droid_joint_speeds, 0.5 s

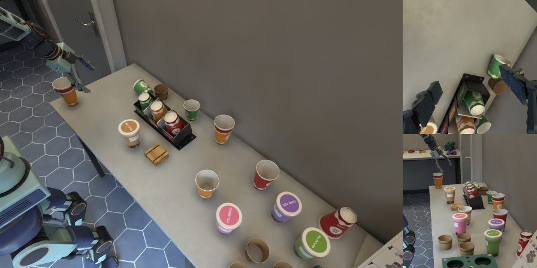R joints -42 17 -2 120 -39 27 -57, 465 258 236, 46 0 -89, 69 63 36, 103. Torso joints 406. Base. Camera 175 -659 915, 49 40 -78, 69 -72 6

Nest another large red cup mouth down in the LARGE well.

[-0.73, 0.47, 0.05, -0.49, -0.37, 0.89, 0.66, 0.20, 0.000, 0.000, 0.000, 0.000]
